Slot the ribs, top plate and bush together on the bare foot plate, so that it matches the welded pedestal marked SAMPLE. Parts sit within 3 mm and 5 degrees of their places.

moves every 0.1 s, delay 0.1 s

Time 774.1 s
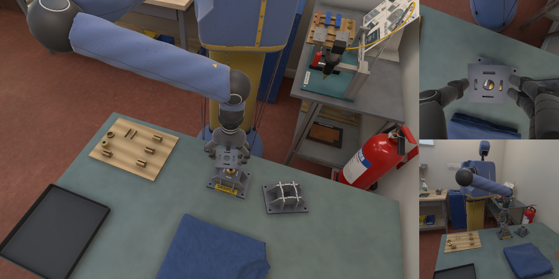C555 R517706370501600501599499490078t500448676i515548678m485549678e418580383

R548499480499496499500
R548501479499496499500e544504485
R547502479499497500500e546502486
R547502479499497500500e546505488
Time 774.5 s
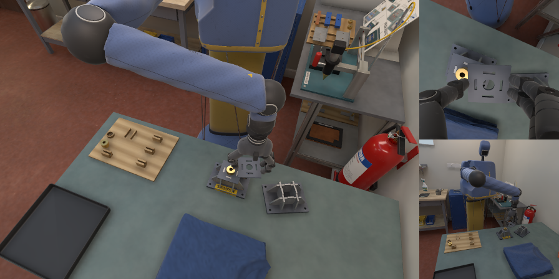C555 R538707360501600501600499495078t500448676i515548678m485549678e438582375

R548503480499497499500e544507490
R547504479499497499500
R546506479499496500500
R540510483
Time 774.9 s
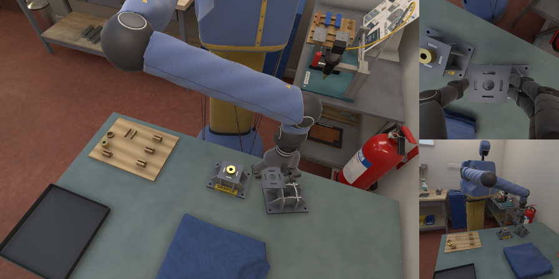C555 R558709350501600501600499499078t500448676i515548678m485549678e459584370

R532511487499499499500
R519512492
R508511497
R503506500
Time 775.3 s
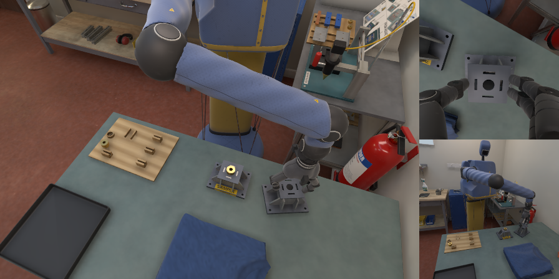C555 R572714344501600501600499502078t500448676i515548678m485549678e473589369

hold
R500498501
hold
hold
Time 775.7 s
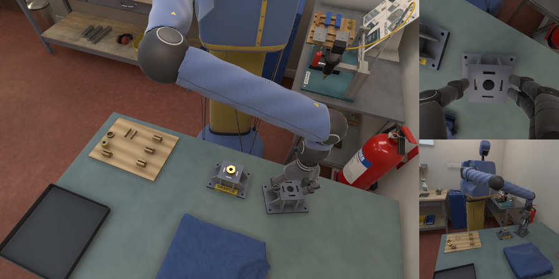C555 R573716344502600500600498502078t500448676i515548678m485549678e474590369

hold
R501499501
R500499501
hold
Re504498500
